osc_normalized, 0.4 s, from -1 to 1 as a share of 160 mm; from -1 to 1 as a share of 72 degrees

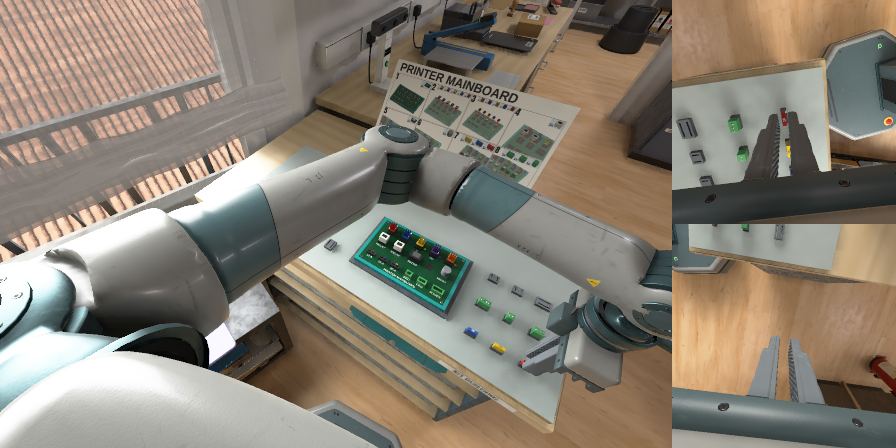R 544 -422 1087, 0 0 -100, 99 -16 0, 13. L 392 -211 889, 0 1 -100, -99 16 0, 12. Base. Camera 124 30 1423, 56 28 -78, 45 -90 0

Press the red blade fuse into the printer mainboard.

[0.000, 0.000, 0.000, 0.000, 0.000, 0.000, 0.80, -0.005, 0.004, -0.062, -0.005, -0.002, 0.000, 1.00, 0.000, 0.000, 0.000]
